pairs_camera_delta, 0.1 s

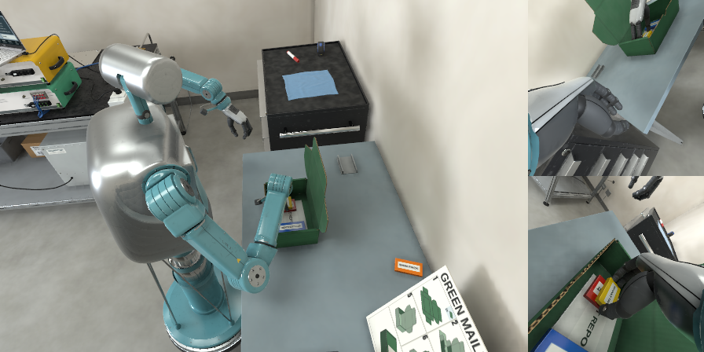R 79 91 1244, 27 67 69, -7 -70 71, 50, tips 15 12 125, 22 76 125, 4 76 125. L -100 -174 1427, 9 71 70, -92 -21 33, 23, tips 15 -28 124, 21 -66 125, 4 -66 125. Base. Camera 988, -9 -71 -70

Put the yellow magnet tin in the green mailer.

R: position x=+0 y=+4 z=+5 rotation rx=+0.0 ry=+0.1 rz=+0.0 grip=-15 thumb thumb_x=+1 thumb_y=+17 thumb_z=-2 index index_x=+0 index_y=-12 index_z=-2 middle middle_x=+0 middle_y=-6 middle_z=-1 | L: position x=+0 y=+0 z=+0 grip=+1 thumb thumb_x=+0 thumb_y=+0 thumb_z=+0 index index_x=+0 index_y=+0 index_z=+1 middle middle_x=+0 middle_y=+0 middle_z=+0 | base forward=+0 left=+0 turn_left=+0.0
